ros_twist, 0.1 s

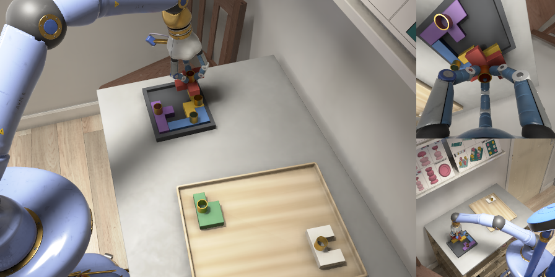R 541 376 122, 14 0 -99, 84 53 12, 19, tips 0 -19 145, 15 8 144, -15 7 144. Base. Camera 393 -410 864, 15 59 -79, 97 -24 1

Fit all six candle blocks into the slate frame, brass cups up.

twist: {linear: {x: -0.048, y: 0.087, z: -0.058}, angular: {x: 0.01, y: 0.04, z: 0.03}}
gripper: {position: 0.004}
thumb: {thumb_x: 0.000, thumb_y: 0.000, thumb_z: 0.000}
index: {index_x: 0.000, index_y: 0.000, index_z: 0.000}
middle: {middle_x: 0.000, middle_y: 0.000, middle_z: 0.000}
cmd_vel: {linear: {x: 0.000, y: 0.000}, angular: {z: 0.00}}
